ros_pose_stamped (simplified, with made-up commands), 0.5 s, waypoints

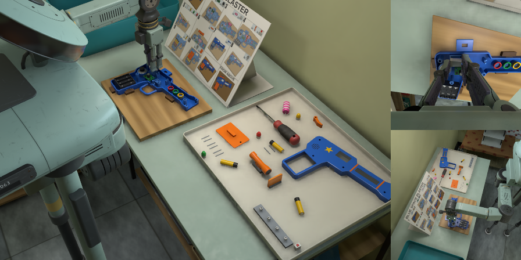R 612 351 73, 0 0 -100, 6 -100 0, 24. Base. Camera -41 -734 1004, 43 56 -71, 78 -62 -3
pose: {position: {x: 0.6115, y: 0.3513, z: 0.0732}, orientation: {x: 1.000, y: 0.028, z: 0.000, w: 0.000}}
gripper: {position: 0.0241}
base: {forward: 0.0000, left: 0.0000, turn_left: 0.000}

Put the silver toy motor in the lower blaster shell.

pose: {position: {x: 0.6111, y: 0.3507, z: 0.0653}, orientation: {x: 1.000, y: 0.028, z: 0.000, w: 0.000}}
gripper: {position: 0.0126}
